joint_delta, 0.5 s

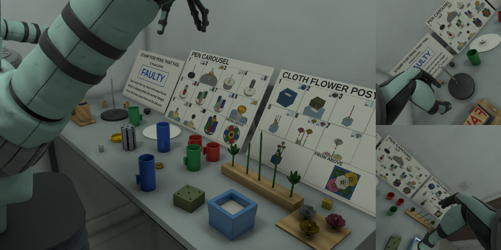R joints 145 60 -85 102 -112 106 -140, 452 -66 432, 0 0 -100, 100 0 0, 81, tips 13 -10 103, 18 89 104, 3 89 105. L joints 99 124 -109 89 -64 50 139, 396 621 159, 0 -8 -100, -100 -3 0, 24, tips 12 -14 104, 13 -64 106, 5 -36 62. Torso joints 195. Base. Camera 91 -744 530, 44 81 -39, 87 -49 -1

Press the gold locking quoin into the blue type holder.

R501499500500500501500500 L500500499499502500498501t500501500i500500500m500499500 B501499496
